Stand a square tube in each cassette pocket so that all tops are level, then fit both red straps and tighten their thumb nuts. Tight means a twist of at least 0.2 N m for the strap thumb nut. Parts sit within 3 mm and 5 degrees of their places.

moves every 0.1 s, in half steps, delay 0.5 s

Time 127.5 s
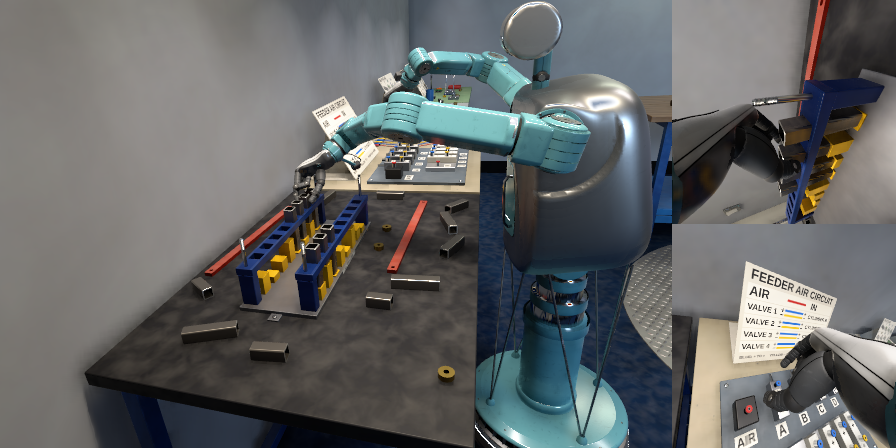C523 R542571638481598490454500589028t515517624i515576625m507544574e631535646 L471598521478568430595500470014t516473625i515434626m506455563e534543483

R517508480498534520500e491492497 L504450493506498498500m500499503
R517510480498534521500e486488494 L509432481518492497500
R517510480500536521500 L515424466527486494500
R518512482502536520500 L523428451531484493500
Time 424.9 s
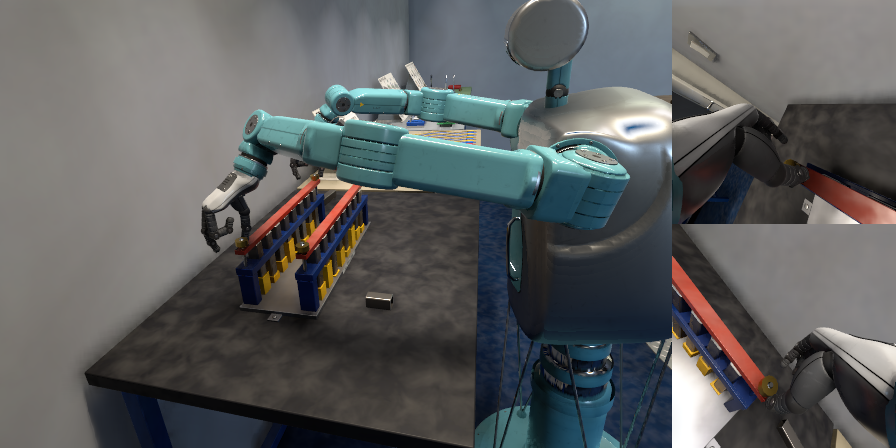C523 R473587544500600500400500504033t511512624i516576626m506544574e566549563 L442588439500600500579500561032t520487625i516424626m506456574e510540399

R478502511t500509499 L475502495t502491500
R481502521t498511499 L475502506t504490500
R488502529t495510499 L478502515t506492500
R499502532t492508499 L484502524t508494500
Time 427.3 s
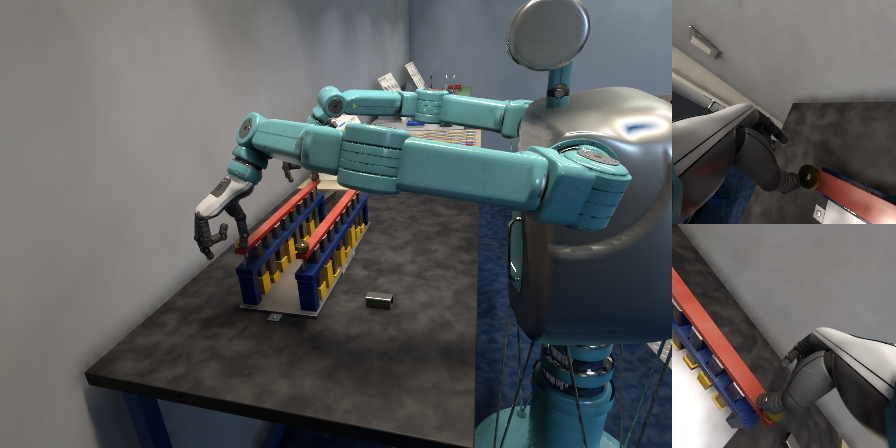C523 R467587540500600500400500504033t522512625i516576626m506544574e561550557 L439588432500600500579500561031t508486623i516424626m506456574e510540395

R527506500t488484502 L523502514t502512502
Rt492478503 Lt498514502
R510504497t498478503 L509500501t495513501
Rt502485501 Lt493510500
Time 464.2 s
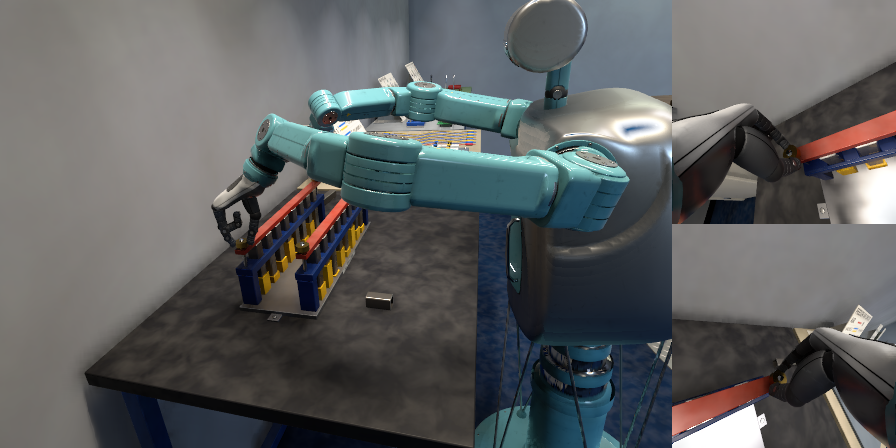C523 R477588542500600500464500593010t513529624i516562625m507545563e554544546 L446588440500600499600500505009t517471624i515437625m507456563e512541380

Rt511532487i505470486 L500498500
hold
hold
R499496498500498500500t506517495i501484494 L501500502502508499500t496470487
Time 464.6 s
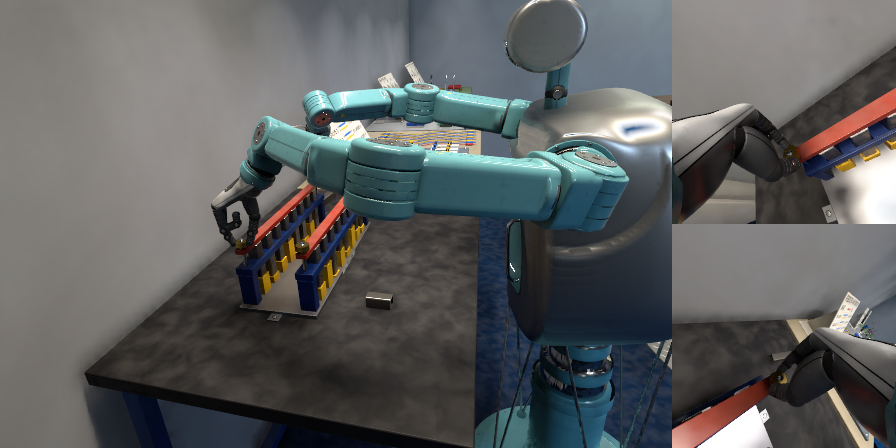C523 R477588542500600500481500598010t513529624i516562625m507545563e552544541 L446588440500600499599500484009t517470624i515437625m507456563e512542376

R499496498500494500500t499500500i499500500 L501498502502516499500
Rt500499500i500501500
Rt501498500i501501500 L500498500500506500500
Rt501498500i501501500
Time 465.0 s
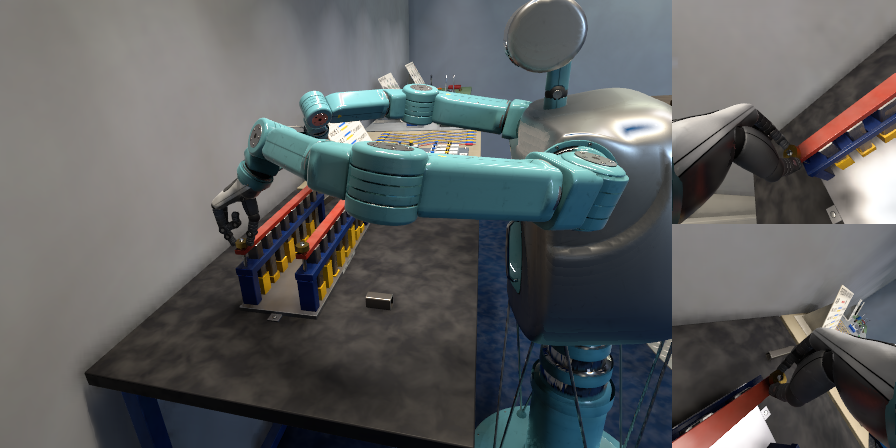C523 R477588542500600500486500599010t513529624i517562625m507545563e551545538 L446588440500600500597500477009t518471624i515437625m507456563e513543374

Rt500497500i500501500
Rt501493500i500507499m500499504
Rt501491500i499511499m500499506
R501502502t502493500i499509500m500500506 Lt495470487i506531485
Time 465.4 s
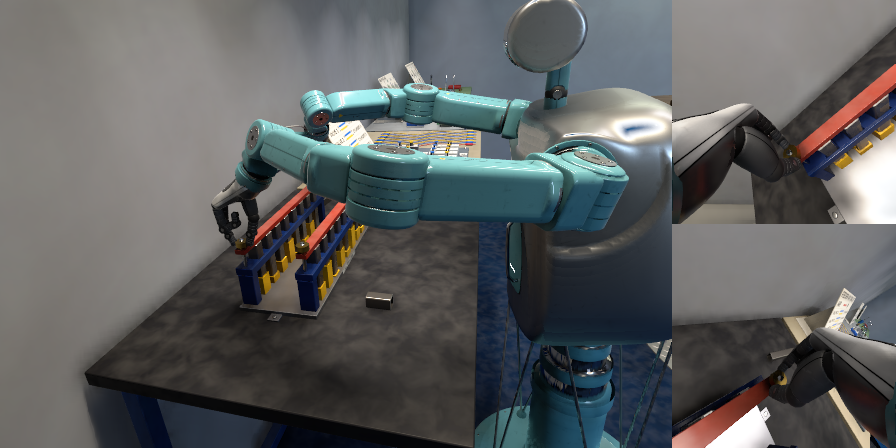C523 R477587542500600500483500599013t512528624i516565626m507545563e551544539 L446588440500600500596500471009t518470624i515437625m507456563e513543373

R501504502m499500506
Rm499500505
Rm500499504
hold
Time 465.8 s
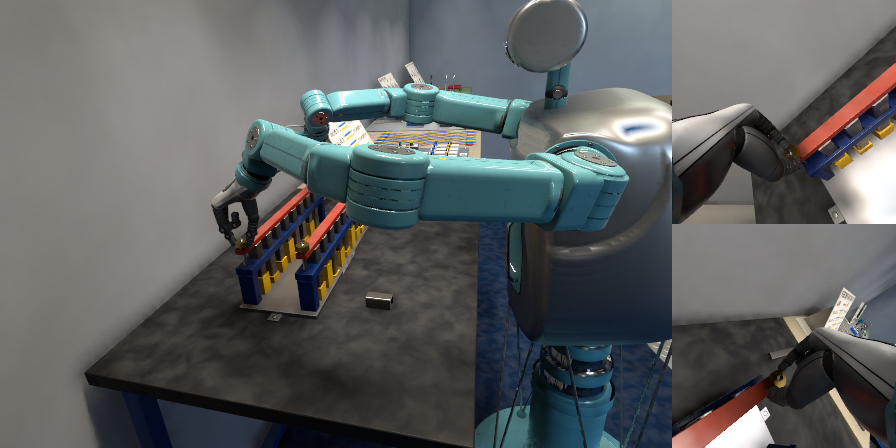C523 R477587542500600500484500599020t513522624i516570625m507544565e551544539 L446588440500600500596500471009t518470624i515437625m507456563e513543373

hold
R500500500500494500500m500500501 L501498502500498500500t497478492i504524490
R500500500500490500500 L501498502500494500500t498492498i502509498
Lt500501500i500499500
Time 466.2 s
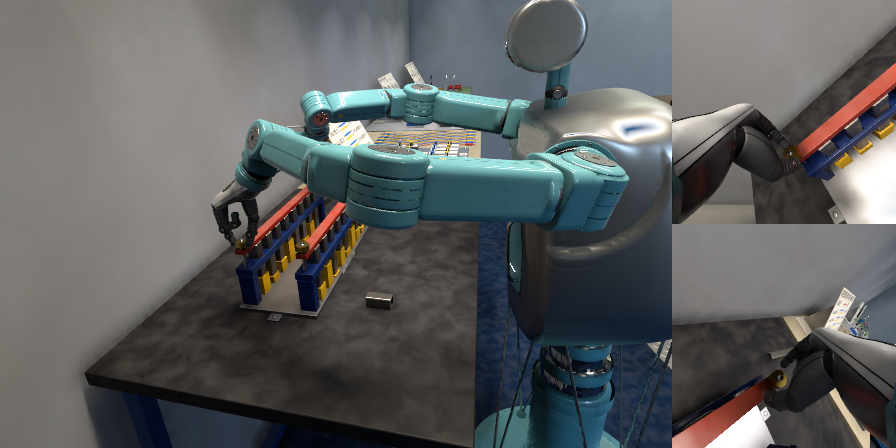C523 R477588542500600500484500599028t515517624i515577626m506544572e551545539 L446588440500600500596500471009t517470624i515437625m507455563e513543373

Lt500501500i500499500
L500500500500500500500t500501500i500498500
Lt499502500i500498500
Lt499505500i500495500m500500502
R500500500500494500500 Lt498511500i500490500m500501506
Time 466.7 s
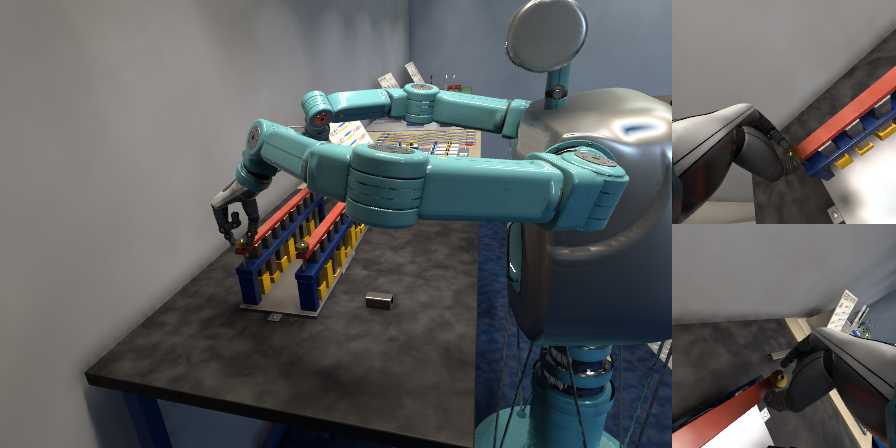C523 R477588542500600500480500598028t515517624i515577626m506543574e551544540 L446588440500600500596500473010t518471624i515437625m507455563e513543374

R500500500499466498500 Lt498509500m499502507
R500500500499436498500 Lm499501507
R501500502498420501500 Lt499501500m499500505
R501500502498416501500 Lm500499504
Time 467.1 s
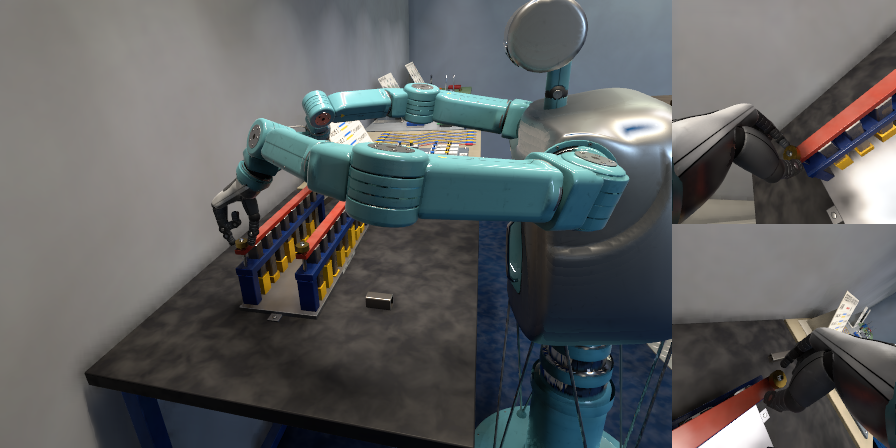C523 R477588542500600500480500598028t515517624i515577626m506543574e552544541 L446588440500600500597500474015t518474624i515433625m507455563e513543374

R500500500498414501500
R500500500500414500500
R500500500498416501500
R500500500498422501500
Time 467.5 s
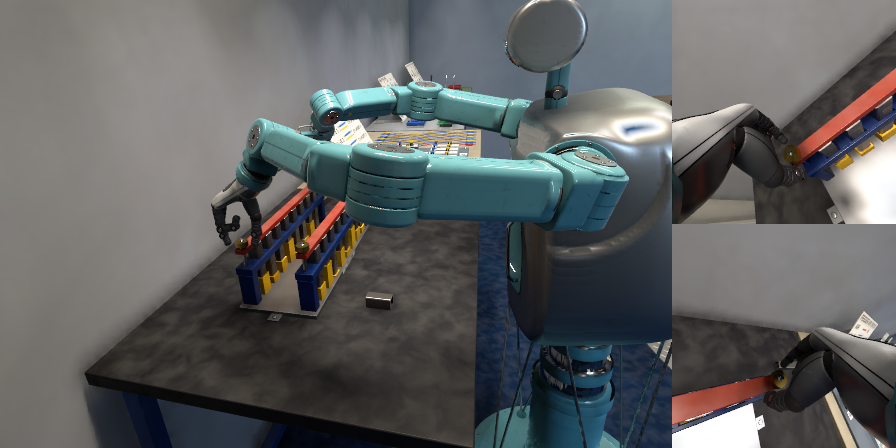C523 R477588542501600501451500587028t515517624i515577626m506543574e555544547 L446588440500600500596500474028t516483624i515424625m506457571e513543374

R500500500498448501500
R501500502500478500500
R500500500500494500500
hold
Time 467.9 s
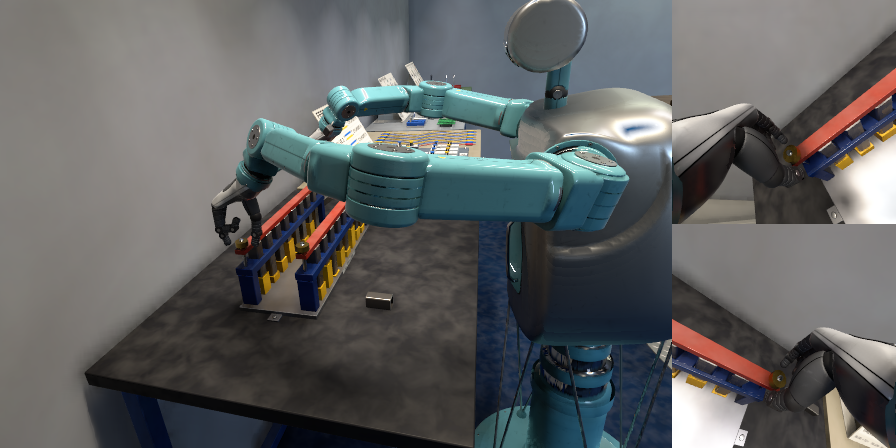C523 R477588542500600501410500543028t515517624i515577626m506543574e565545561 L446588440500600500596500474028t515483624i515424625m506456574e513543374

hold
hold
hold
R500500500500496500500t500505500i500494500
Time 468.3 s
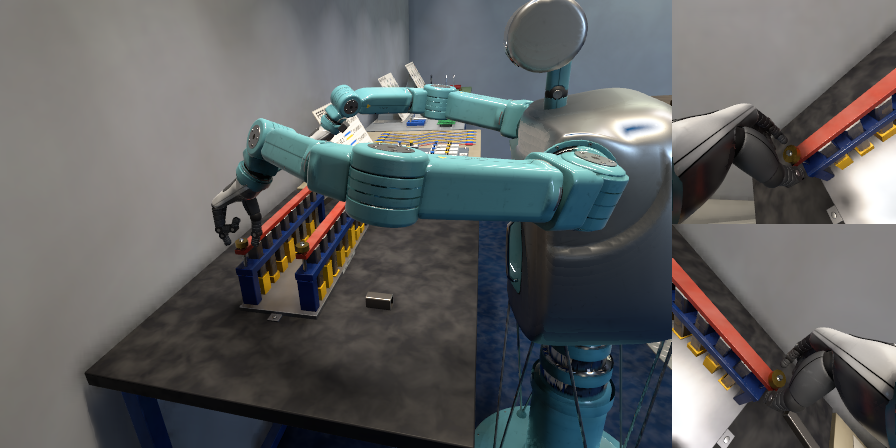C523 R477588542500600501401500513028t515517624i515577626m506543574e569548565 L446588440500600500596500474028t515483624i515424625m506456574e513543374

R502498499498492501500
R502498499498498501500i500494499
R500500500500504500500t500504500i500494499
R499500498i500495500
R499500498500502500500t500504500
Rt500504500i500496500
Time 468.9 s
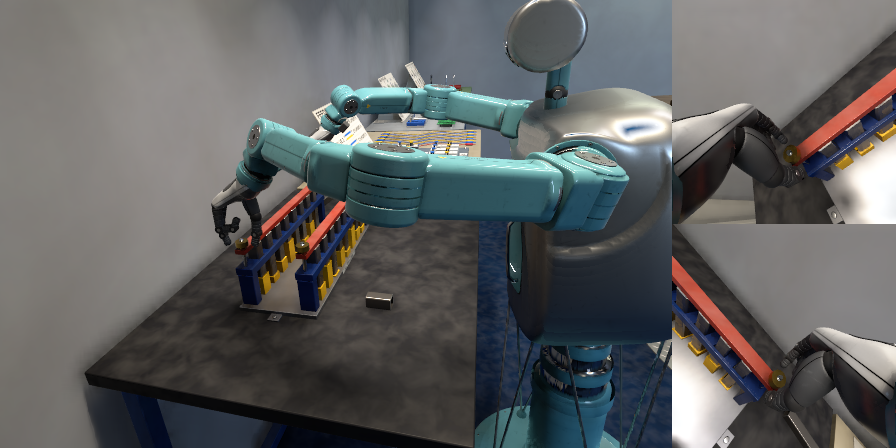C523 R477588542500600500401500512027t515518624i515575626m506543574e569548565 L446588440500600500596500474028t515483624i515424625m506456574e513543374

Rt500504500i500495500
Rt500504500i500495500
Rt500504500i499500500
Rt501511497i502489496m500500499
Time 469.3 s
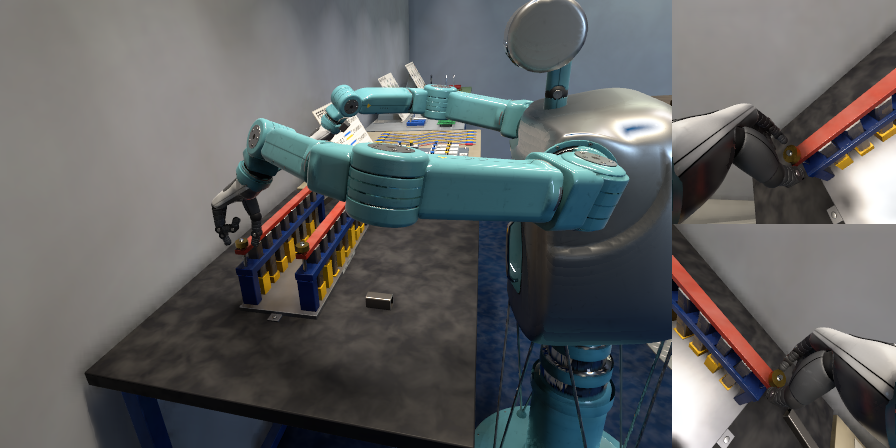C523 R477588542500600500401500512018t515523624i515568625m506543574e569548566 L446588440500600500596500474028t515483624i515424625m506456574e513543374

Rt502522493i504477491m500500497
Rt503531488i506469486
R500500500500502500500t503530488m500500497
R500500500500512500500t503531487i506469486m500500497
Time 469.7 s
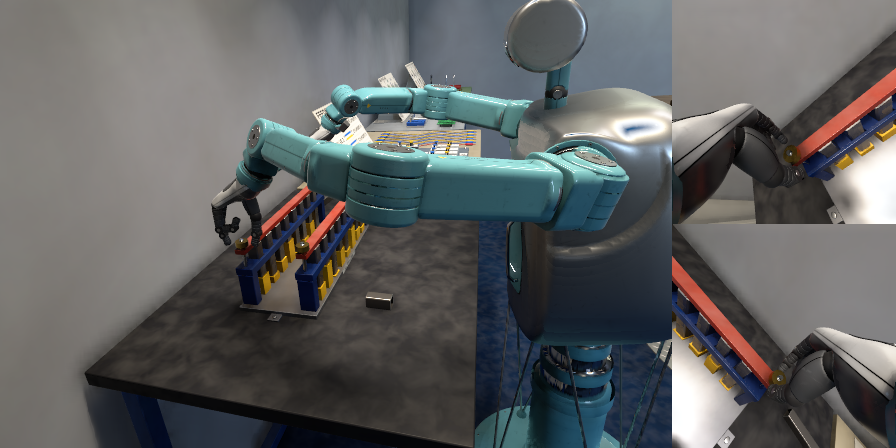C523 R477588542500600500401500512012t515527625i515565626m506543574e569548566 L446588440500600500596500474028t515483624i515424625m506456574e513543374

R500500500500524500500m500500497
R500500500500530500500m500500497
R500500500500532500500
R501500502500532500500m500500497
R501500502502532499500
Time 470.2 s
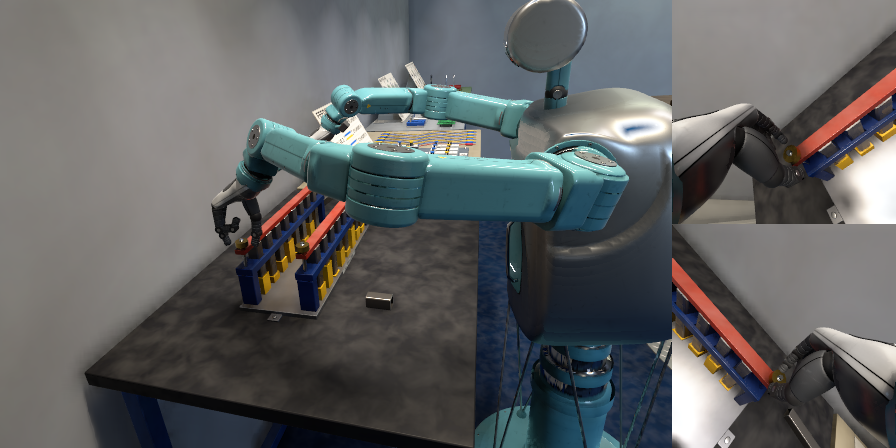C523 R477588542500600500401500513009t515529624i515563625m507543571e569548566 L446588440500600500596500474028t515483624i515424625m506456574e513543374

R501500502501532497500t509530487i505470486m500500497
R501500502499530498500
R501498504500520500500
Rt512530488m500501498
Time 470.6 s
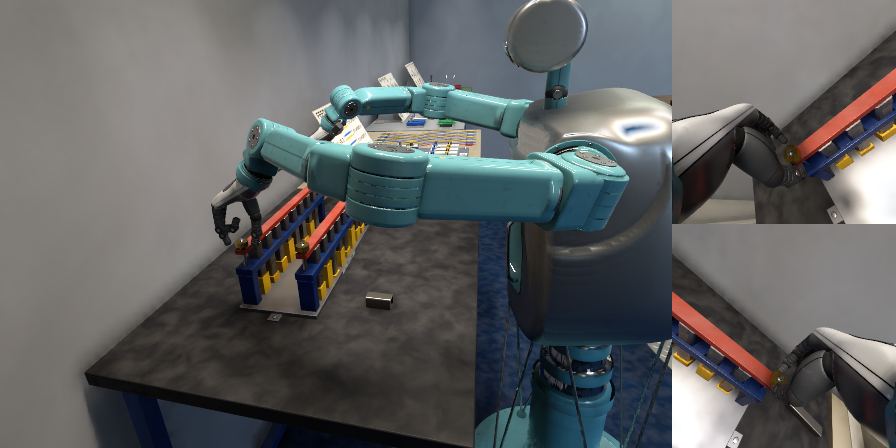C523 R477588542500600499406500534009t511530624i516563625m507544567e567547564 L446588440500600500596500474028t515483624i515424625m506456574e513543374

hold
Rt514531488m500501499
hold
R503500501500506500500
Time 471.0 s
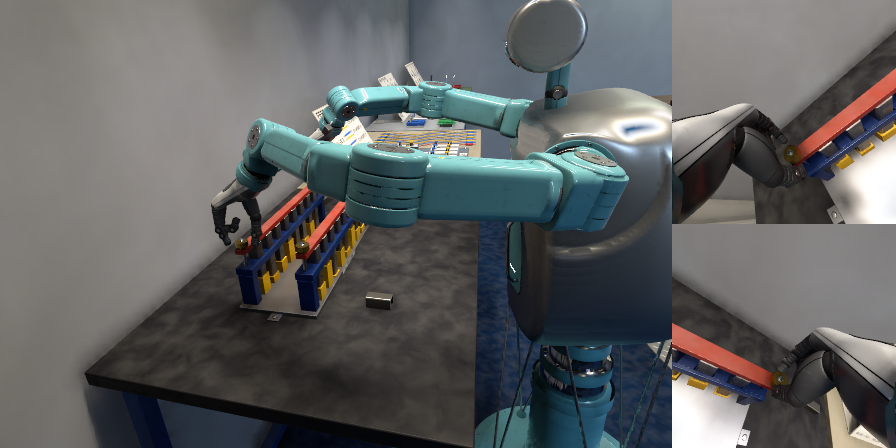C523 R477588542500600499415500553008t509530623i517562625m507544564e564546561 L446588440500600500597500474028t515483624i515424625m506456574e513543374

R501500502500516500500t515531487
R501498502499526498500
R501498502499528498500
R503500501502522499500
R503500501502512499500t516532487i503471487
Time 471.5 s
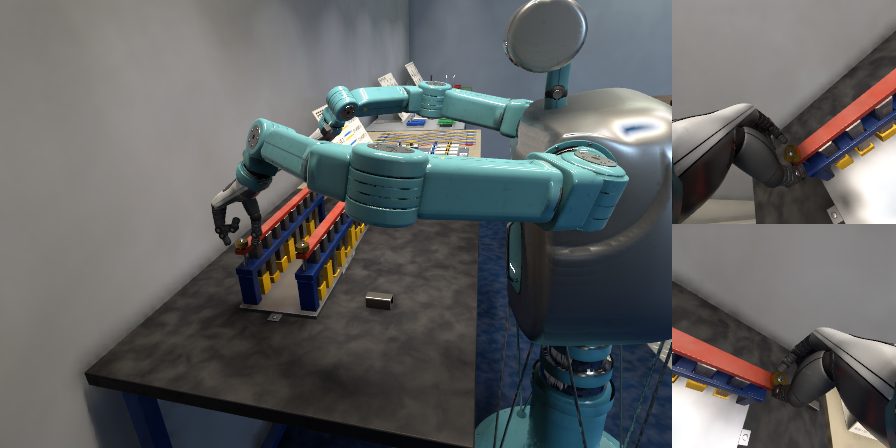C523 R477588542500600500416500554009t509530623i517562625m507545563e564545560 L446588440500600500596500474028t515483624i515424625m506456574e513543374

hold
hold
R500500500500510500500t517532486i503471486
R502500499500516500500
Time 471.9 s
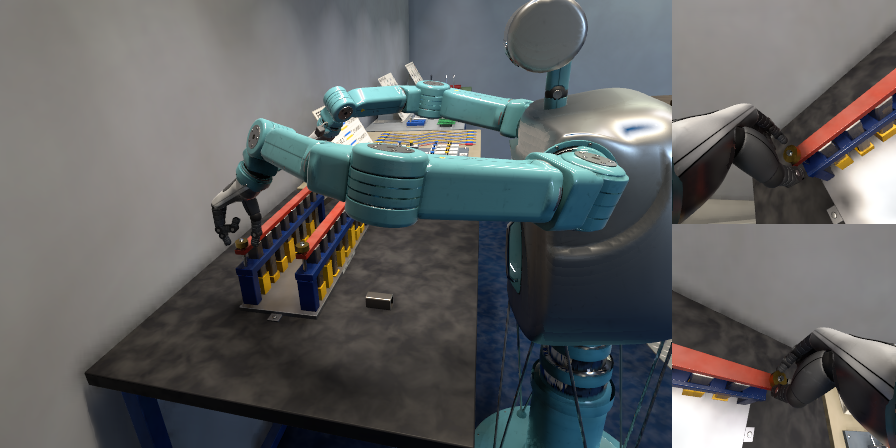C523 R477588542500600499425501566009t510529623i518562625m507545563e562545558 L446588440500600500596500474028t515483624i515424625m506456574e513543374

R502500499500514500500
Rt517532486i504472487
Rt510531487
Rt492515494i505473487
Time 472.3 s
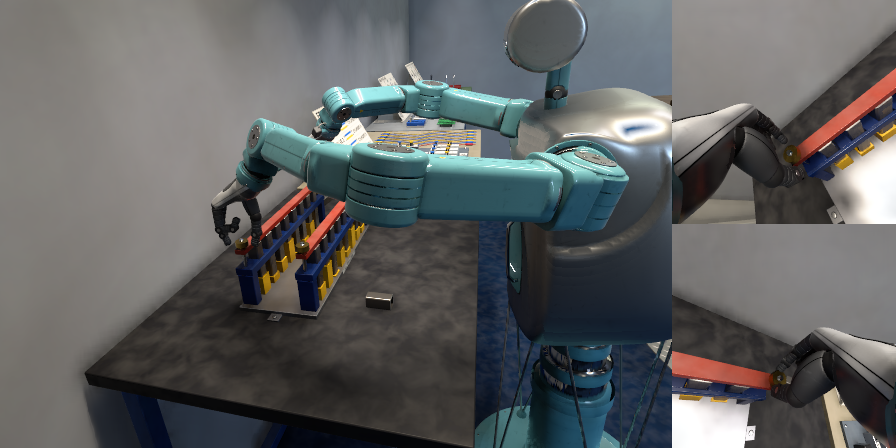C523 R477588542500600500428500569009t510529624i518562625m507545563e561545557 L446588440500600500596500474028t515483624i515424625m506456574e513543374

Rt491499502
Ri504478489
R504496499500500500500i504477488
hold
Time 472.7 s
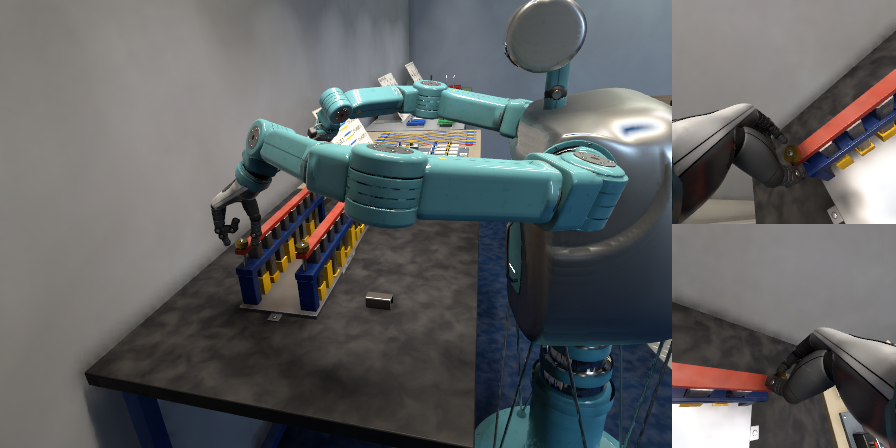C523 R476588542499600500433499574000t528543619i516560624m507545563e560544555 L446588440500600500597500474028t515483624i515424625m506456574e513543374

Rt492502500i504475488
Rt492503500
R502498499500500500500
Rt493505499i505474487
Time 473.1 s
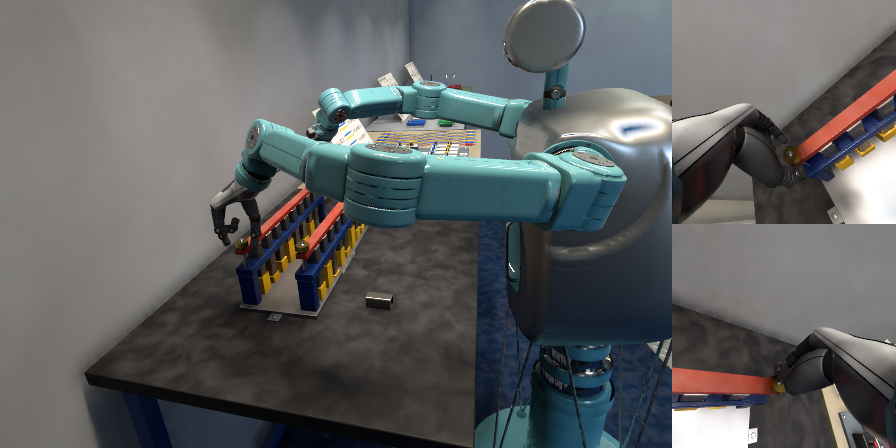C523 R475588543499600500434499575000t526557614i517556623m507545563e560544555 L445588440500600500596500474028t515483624i515424625m506456574e513543374

Rt493506498
Rt493506497i505475486
Rt493507496i506474486
R508498493500496500500t495504498i505477488m500500501
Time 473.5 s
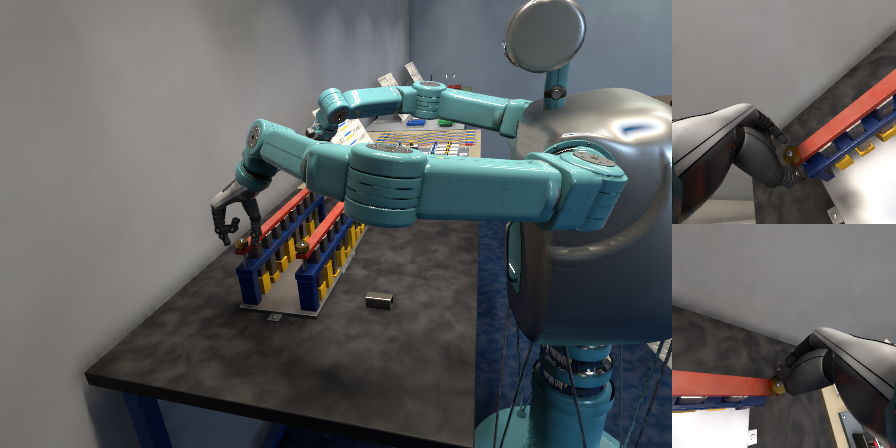C523 R475588543499600500434499575000t526556615i517554624m507545563e560545554 L446588440500600500596500474028t515483624i515424625m506456574e513543374

R513498489499490498500t492489504i501493496m500500502
R517498488499490496500t489472508i499514501m500499507
Rt489466508i498522501m500497508
Rt489462508i499522500m499499508
Rt490461506i500514500
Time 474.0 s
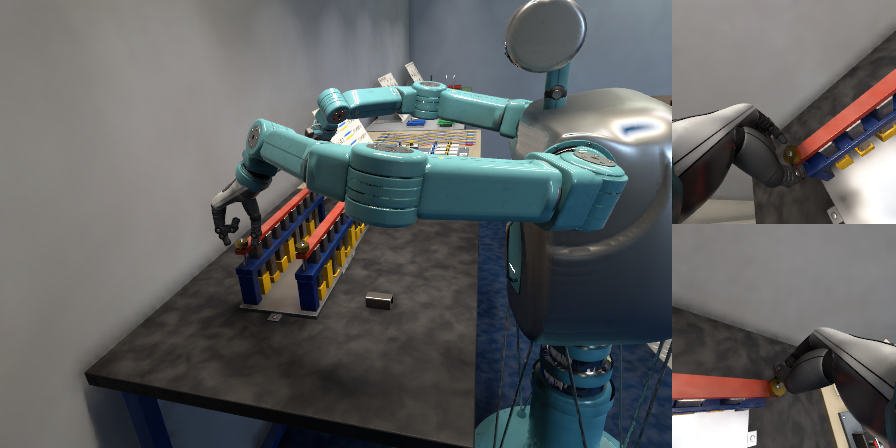C523 R475588544499600500435499576000t527556616i517552624m507545563e559545554 L446588440500600500596500474028t515483624i515424625m506456574e513543374

Rt492468502i500504500m500501503
R497504499500498500500t498493500i500499500
R501498497500482500500t502505500
R500498500500452500500t503509500i500499500
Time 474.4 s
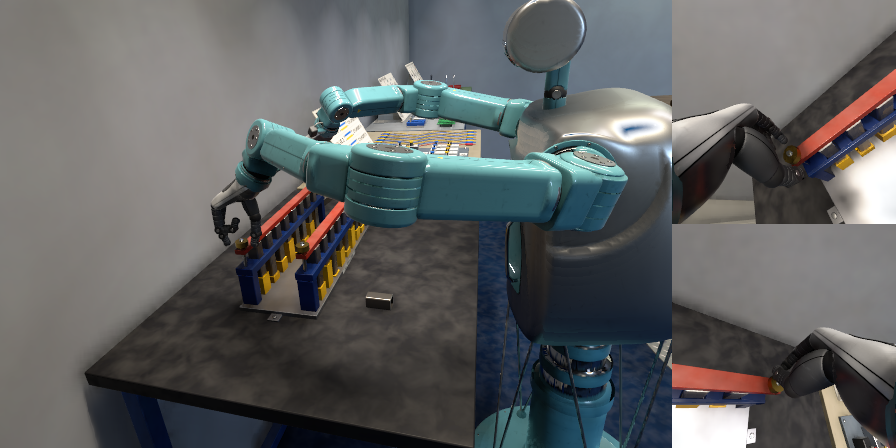C523 R476586542499600500431499573000t523547618i516565625m507543569e560544555 L446588440500600500596500474028t515483624i515424625m506456574e513543374

R499500503498428501500
R500500500498418501500
R502498499498430501500
R500500500500460500500
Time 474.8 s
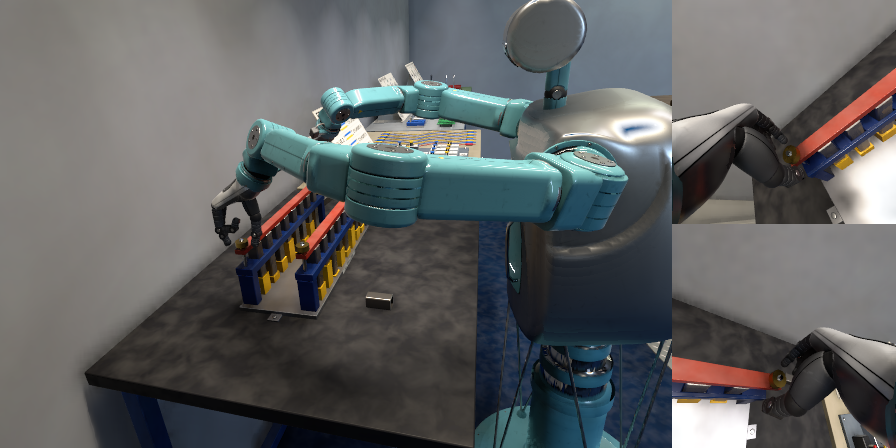C523 R477588542500600500431500572038t512508624i515578625m506543574e561545556 L446588440500600500596500474028t515483624i515424625m506456574e513543374

hold
R500500500500498500500
hold
R500500500
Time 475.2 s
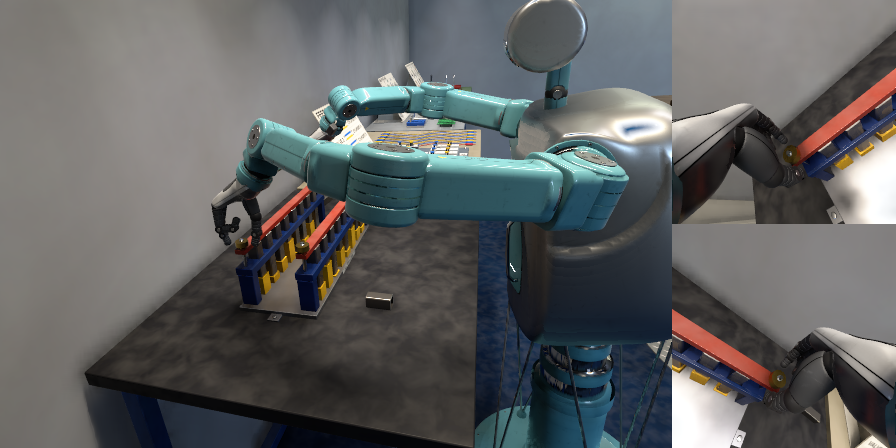C523 R477588542500600500407500536029t515516624i515577625m506543574e567547563 L446588440500600500596500474028t515483624i515424625m506456574e513543374

hold
R500500500500502500500
R500500500500512500500
R500500500500522500500i500499500
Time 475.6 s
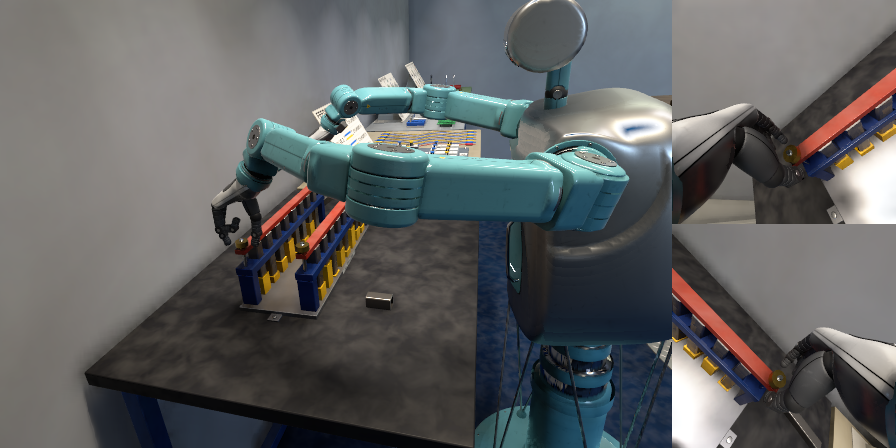C523 R477588542500600500402500519029t515516624i515577625m506543574e568548565 L446588440500600500596500474028t515483624i515424625m506456574e513543374

R500498500500528500500t500503500i500496500
R500498500500528500500t500504500
R502500499500520500500i500496500
Rt500504500i500496500
R500500500
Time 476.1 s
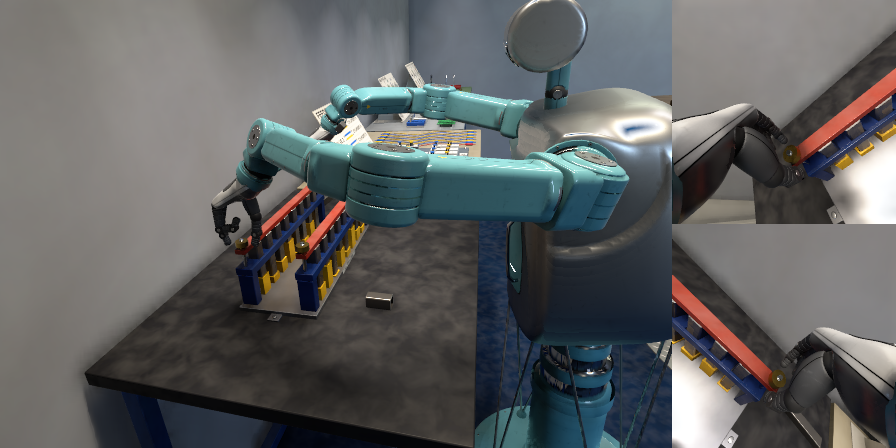C523 R477588542500600500403500524029t515516624i515577625m506543574e568548565 L446588440500600500596500474028t515483624i515424625m506456574e513543374

Rt500503500i500496500
Rt500503500i500496500
Rt500503500
Rt500503500i500496500
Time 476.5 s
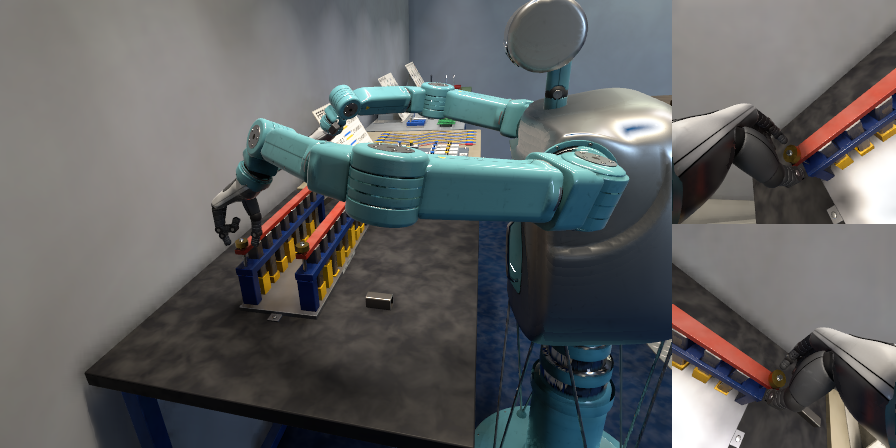C523 R477588542500600500408500540023t515520624i515572625m506543574e566547563 L446588440500600500596500474028t515483624i515424625m506456574e513543374

Rt500503500i500496500
Rt500503500i500496500
Rt500503500i500501500
Rt500503500
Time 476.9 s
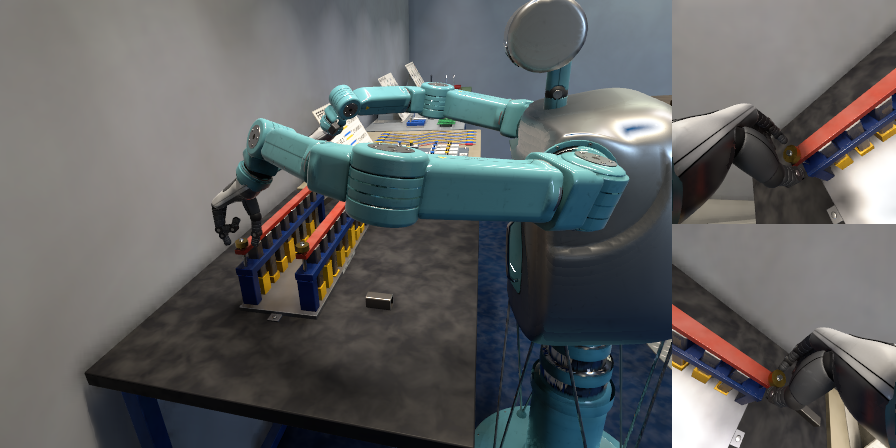C523 R477588542500600500408500540017t515524624i515568625m507543574e566547563 L446588440500600500596500474028t515483624i515424625m506456574e513543374

R500500500500502500500i501495499
R500500500500512500500t501515496i502482495m500500497
R500500500500526500500t502526490i504472489
R500500500500532500500t503530488i505470487m500500497
R499500498500534500500m500500497
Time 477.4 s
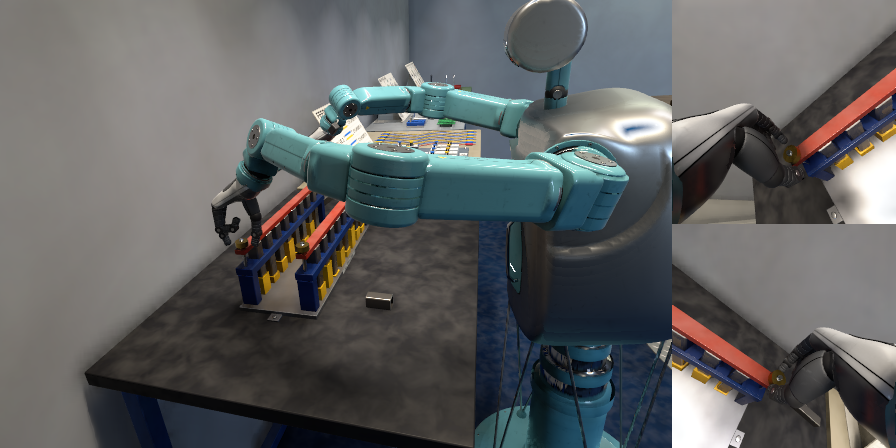C523 R477588542500600500408500540013t516527624i515565625m507543574e566547563 L446588440500600500596500474028t515483624i515424625m506456574e513543374

R499500503502534499500t505529488m500500497
R502500506502534499500t510529489m500500497
R504498507500524500500t512529488m500500497
Rt514529488m500500497
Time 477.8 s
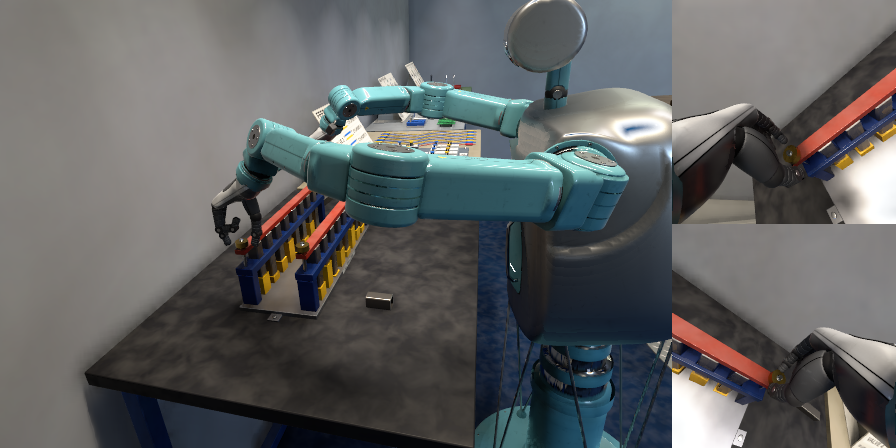C523 R477588542500600500412500548010t515529624i519563625m507543572e565546562 L446588440500600500596500474028t515483624i515424625m506456574e513543374

hold
Rt515529488m500500497
hold
R505500503500500500500t500519492i503474487m500501498
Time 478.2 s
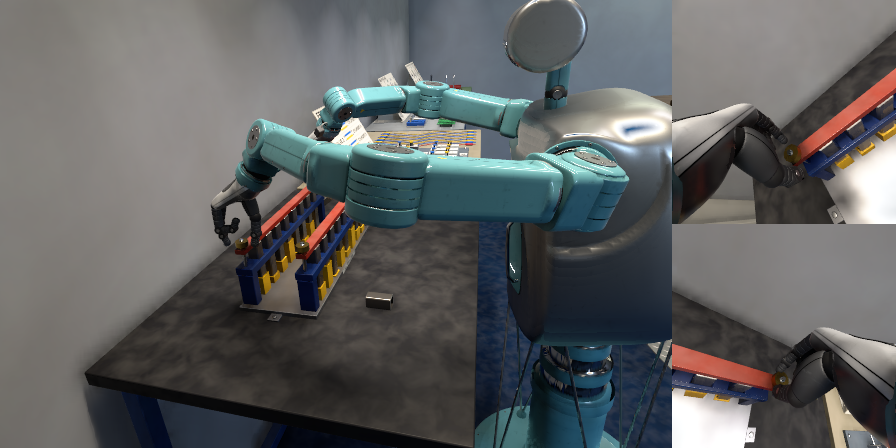C523 R476588541500600500423500564007t508530623i518561625m507544569e562545557 L446588440500600500597500474028t515483624i515424625m506456574e513543374

Rt494505498i503477488
R510498497t495508497i504474487m500501499
Rt495508497
Ri505473487
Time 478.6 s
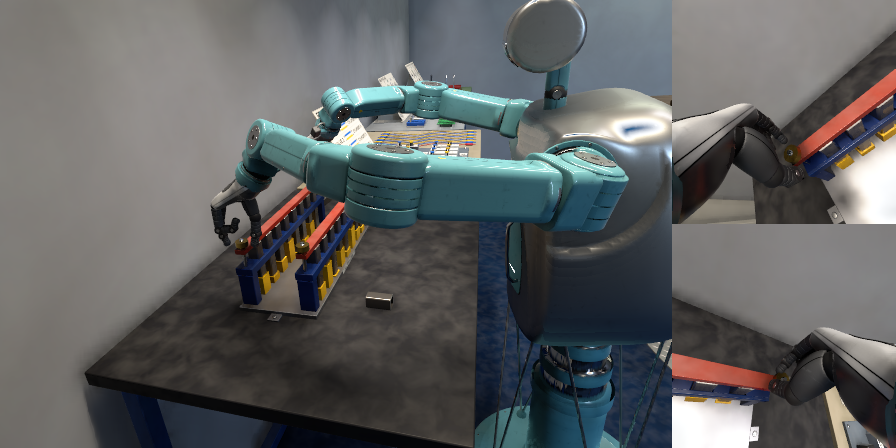C523 R476588541499600499428500569000t521538622i518559624m507544565e561545556 L446588440500600500597500474028t515483624i515424625m506456574e513543374

Rt496509496
R513498502t495506497i504475488m500500501
R515500508501496497500t494492503i502491496m500500502
R516500510501494497500t492473507i499511501m500499507
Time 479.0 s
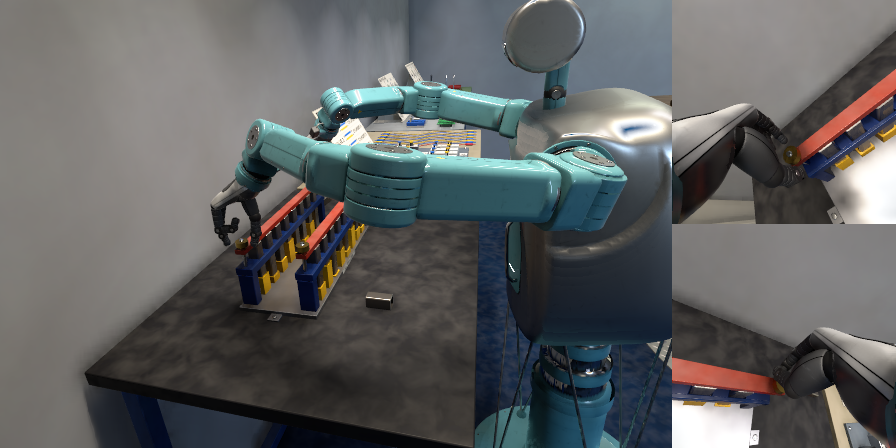C523 R475588541499600499428500569000t523551617i517556623m507545563e561545556 L446588440500600500596500474028t515483624i515424625m506456574e513543374

R516500510t491468507i497520501m500497509
R515500508501500497500t489463507i497521501m500499508
Rt486463504i498513500m500499503
Ri500503500m500501502
Rt499498500
